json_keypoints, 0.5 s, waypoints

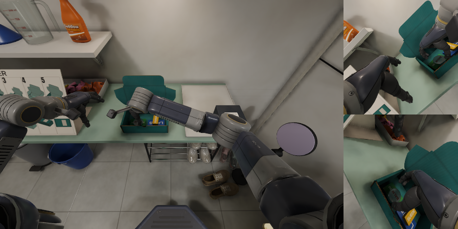R 530 172 57, 3 2 -100, 86 50 4, 62, tips 15 8 124, 24 85 125, 7 85 125, -10 40 66, -22 39 60. L 488 323 145, 23 -5 -97, -95 20 -24, 96, tips 15 13 123, 23 -106 124, 6 -106 125, -10 -40 66, -21 -39 60. Base. Head 0 49. Camera 112 2 560, 66 0 -75, 0 -100 0
{"right": {"points": [526.2, 169.9, 177.3, 494.8, 151.5, 55.8, 565.6, 192.6, 58.9], "thumb": [15.2, 8.3, 124.3], "index": [23.6, 85.0, 125.3], "middle": [6.6, 85.5, 125.0], "ring": [-9.8, 40.1, 66.1], "little": [-21.7, 39.4, 59.7]}, "left": {"points": [460.3, 328.4, 261.4, 433.4, 334.6, 131.0, 543.5, 310.8, 158.7], "thumb": [15.2, 12.5, 122.9], "index": [23.4, -105.6, 124.1], "middle": [6.3, -106.5, 125.3], "ring": [-10.1, -39.9, 66.2], "little": [-21.5, -38.7, 59.9]}, "base": [0.0, 0.0, 0.000], "head": [-0.001, 0.851]}

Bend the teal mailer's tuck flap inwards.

{"right": {"points": [523.7, 80.8, 228.5, 492.3, 61.3, 107.1, 563.8, 102.9, 110.1], "thumb": [14.9, 8.1, 124.3], "index": [23.5, 85.5, 125.2], "middle": [6.1, 85.4, 125.0], "ring": [-9.8, 40.1, 65.6], "little": [-21.4, 39.5, 58.9]}, "left": {"points": [460.0, 328.1, 261.4, 433.3, 333.8, 130.9, 543.5, 310.8, 158.9], "thumb": [15.1, 12.6, 123.2], "index": [23.5, -106.0, 123.7], "middle": [6.5, -106.8, 125.0], "ring": [-10.1, -39.9, 65.6], "little": [-21.2, -38.7, 59.7]}, "base": [-0.3, 0.2, 0.000]}
